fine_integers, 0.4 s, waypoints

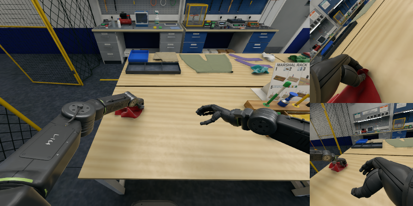R 445 -205 234, 0 75 -66, 100 0 0, 48, tips 13 9 104, 18 70 105, 3 70 105, -11 70 102, -23 72 92. L 690 100 23, 0 0 -100, -94 33 0, 0, tips 13 -40 101, 17 -50 105, 3 -47 105, -11 -44 102, -23 -46 92. Base. Head 0 45. Camera 135 -2 637, 71 0 -71, 0 -100 0
44492,-20473,23356,-17142,-17130,-7789,4764,1260,943,10446,1782,6961,10499,289,6973,10500,-1056,6978,10202,-2347,7188,9198,68954,9952,2335,-18160,25619,-46,0,1320,-3962,10101,1693,-5007,10512,349,-4688,10451,-1067,-4387,10247,-2330,-4595,9184,0,0,0,-7,7855

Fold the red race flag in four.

47494,-16475,23356,-15083,-15054,-9823,4764,1270,975,10445,1780,6976,10500,291,6987,10503,-1054,6942,10203,-2338,7187,9199,67954,9953,6335,-18217,25632,6,0,1520,-5062,9601,1695,-3809,10113,370,-4346,10308,-1067,-4372,10246,-2330,-4495,9184,-10,46,0,-5,7855
